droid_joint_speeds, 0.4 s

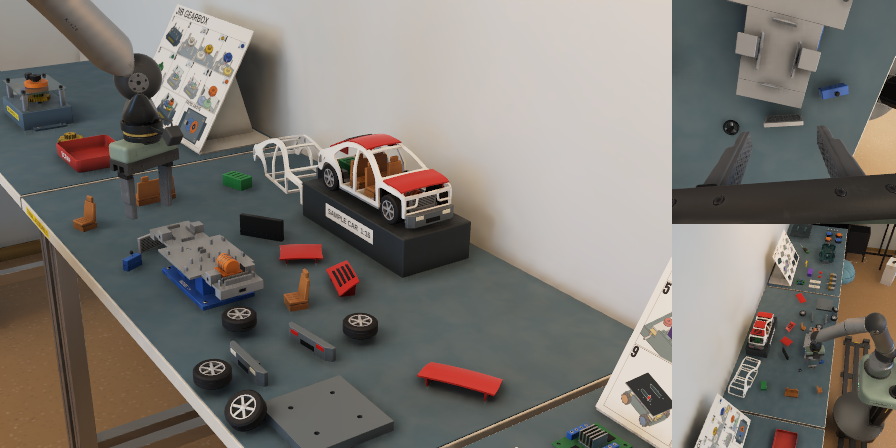R joints -46 25 -46 125 28 40 53, 437 39 85, 0 0 -100, -95 -30 0, 66. Torso joints 526. Base. Camera -83 -1351 671, 50 77 -39, 84 -54 0

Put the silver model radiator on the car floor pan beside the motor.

[-0.01, 0.01, 0.01, 0.00, 0.01, 0.01, 0.05, 0.40, 0.000, 0.000, 0.000, 0.000]
